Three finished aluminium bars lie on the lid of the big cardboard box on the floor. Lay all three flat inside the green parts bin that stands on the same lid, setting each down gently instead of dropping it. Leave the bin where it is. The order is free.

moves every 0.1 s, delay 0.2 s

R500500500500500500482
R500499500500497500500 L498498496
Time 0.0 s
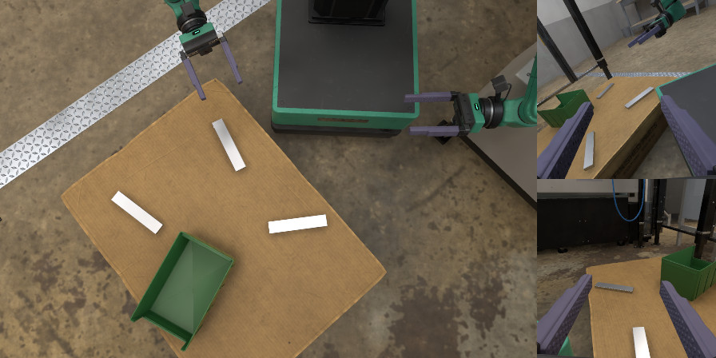C580 R472698339541512410409511460080e506650417 L576696325401513501505532595080e642648386

R500499500500492501500 L495496489501500499500
R500499499500485502500 L490493479502501498500
R501498498500477503500 L486490468503501497500
R501498496501471505500 L483488460504501496500
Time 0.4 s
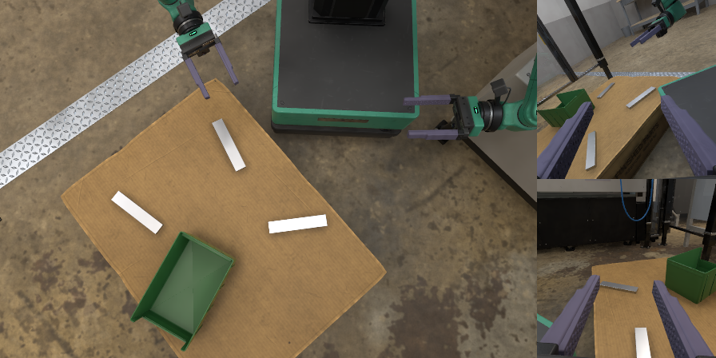C580 R472698339548513413412510453062e503651417 L574695322401513502506531595080e642649385

R501498496501468506500 L481486456504500495500
R502497496501468506500e444493477 L482485455504500495500
R502497496501468507500e441484476 L483484455504499495500
R503498496500468508500e444479470 L484483455504498494500
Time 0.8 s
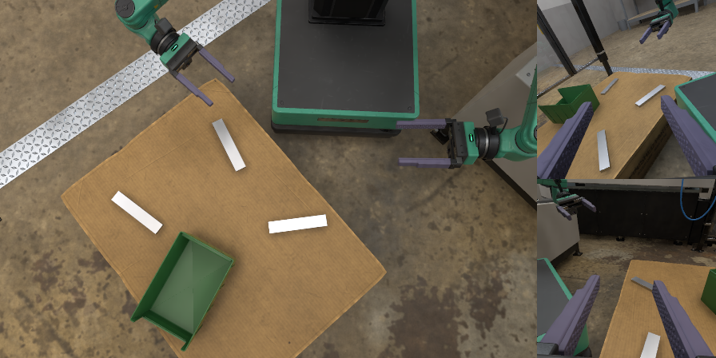C580 R473697337579517441439505421062e484652410 L566689305402519505509525596080e639652372

R503498495500468508500e451478464 L484483454503498494500
R503497494500469509500e458477460 L485482454503498494500
R504496494498469510500e466477459 L487481455503497494500
R504496494497469510500e475479457 L489479455503495494500
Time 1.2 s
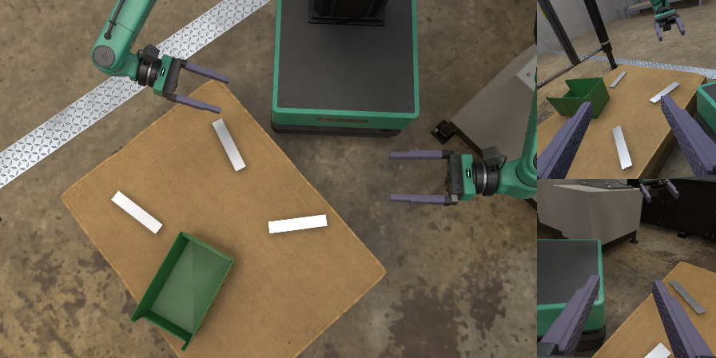C580 R474696335595527484483501401062e460644397 L559682285404526505510518598080e634652355

R503495494497469510500e483483458 L489478455504495494500
R502494493496470510500e490486462 L491477456504494494500
R503494493495470510500e495489466 L493476456503493493500
R504493493494470510500e498491469 L494475456503492493500
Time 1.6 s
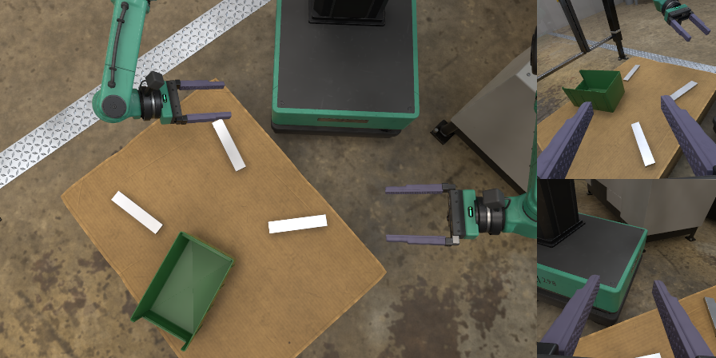C580 R476695332588541526529498404062e449636379 L554673265406534502507511599080e627647339

R503491493493470509500e500491472 L496474457503491493500
R502489493492469508500e501491474 L499472458503490493500
R502487493492469507500e502490476 L501470459503488492500
R501485493492470506500e502489478 L504469460503487492500
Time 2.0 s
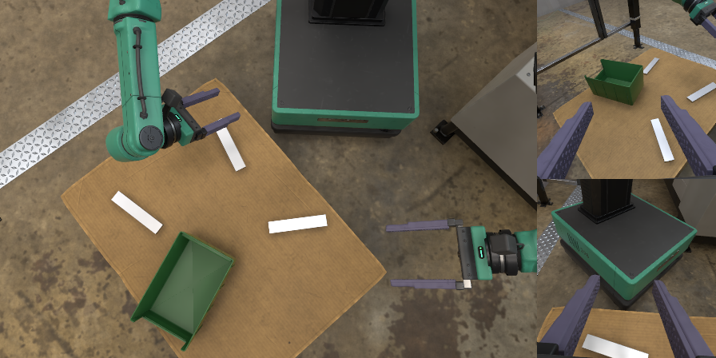C580 R477692328562555556569497427062e448631365 L552663246410544494496506600080e619638325

R499482493491470505500e500484479 L507468461504486492500
R498480494492469504500e498477480 L509467463504485492500
R497477495493468503500e498472480 L511467467503484493500
R495473496494468502500e499469482 L510473474503486494500
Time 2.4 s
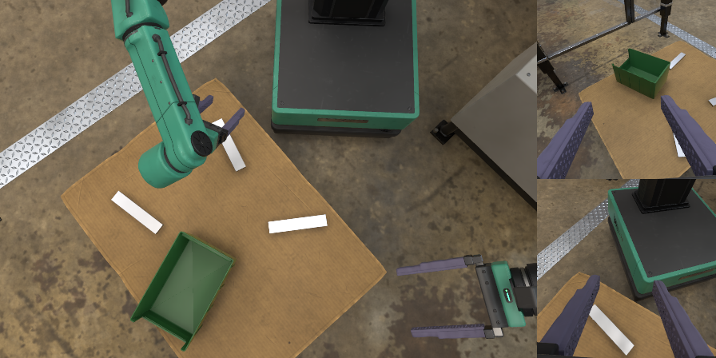C580 R476685325527567569594497466062e448626356 L553649229418554481479501598080e612623316

R493470496495468501500e500464483 L509481482502490496500
R491469497496469501500e500462487 L505489491501494498500
R490468498498471501500e501464490 L503496497500497499500
R491471500499476501500e502469494 Le499500500
